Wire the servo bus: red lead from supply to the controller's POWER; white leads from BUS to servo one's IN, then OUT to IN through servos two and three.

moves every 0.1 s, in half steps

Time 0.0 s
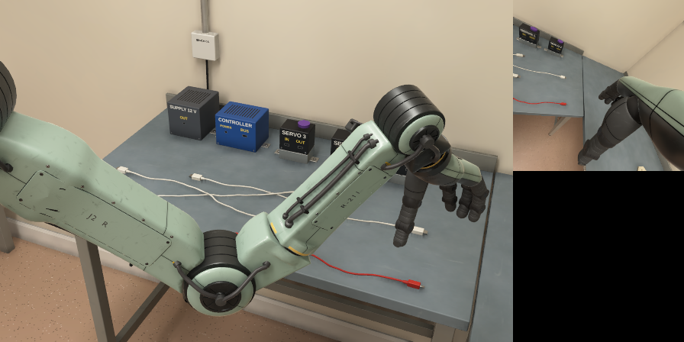C532 R567636439500600500580500560115t519487648i527625649m505626650r484626645e483637412

hold
Rm500498500
Ri497500500m500477498r500488501
Ri495500500m501448482r500451492
Ri493500499m502436455r502430465
Rm502455450r503442438
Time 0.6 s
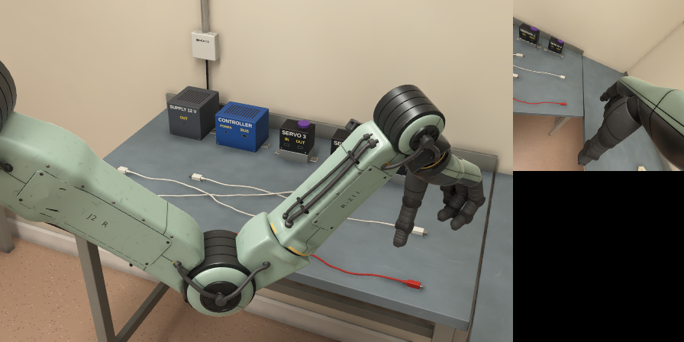C532 R567636439500600500580500560086t519487647i521622649m506562617r484562623e483637412

Rm502481465r503474446
Rm501496487r501495471
Rm500498492
Rm500500494
Rm500500496r500500499 B500500502
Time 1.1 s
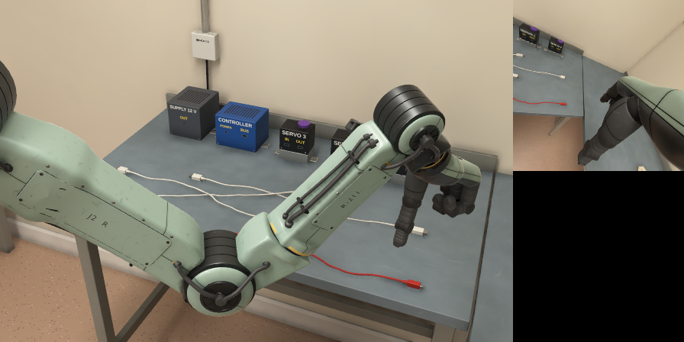C532 R567636440500600500580500560081t520487647i520621650m508552590r487548580e483637412

B500500507
B500500514
B500500520
R499500504 B500500527
B500500533
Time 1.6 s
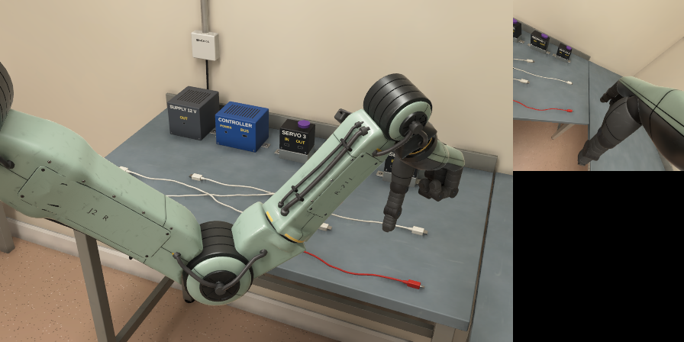C532 R563636452500600500576500565081t520487647i520621650m508553590r487548580e482637417

B500500539
B500500544
B500500549
B500500554
R499500502 B500500558
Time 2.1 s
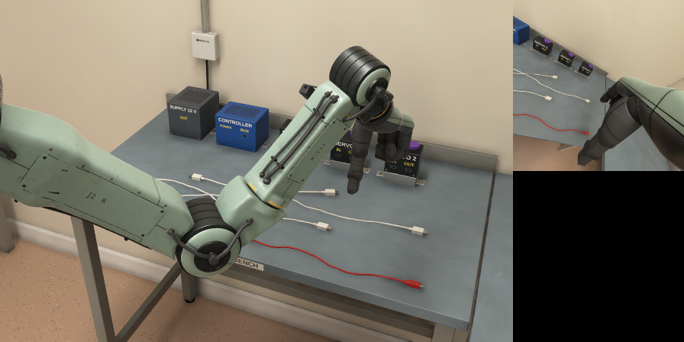C532 R549636482500600500562500578081t520487647i520621650m508553590r487548580e476637433

B500500561
R497498501 B500500563
B500500566
B500500567
B500500568
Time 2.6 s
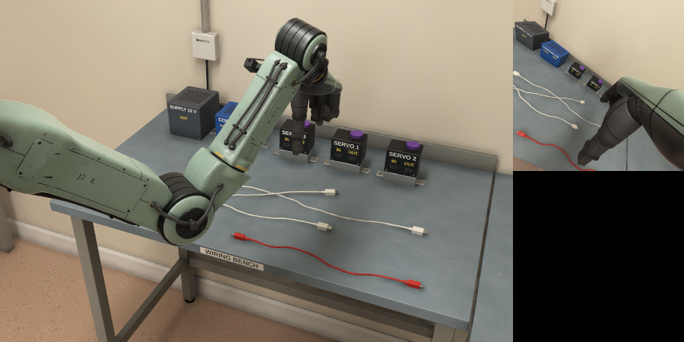C532 R522636518500600500541500591081t520487647i520621650m508553590r487548580e464637452

R500500500 B500500567
B500500567
B500500566
B500500564
B500500562
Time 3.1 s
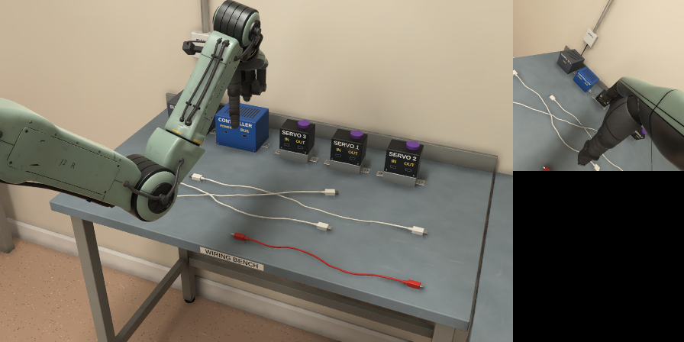C532 R487636547500600500517500599081t520487647i520621650m508553590r487548580e447637468

B500500558
B500500554
B500500550
B500500545
R503500499 B500500539
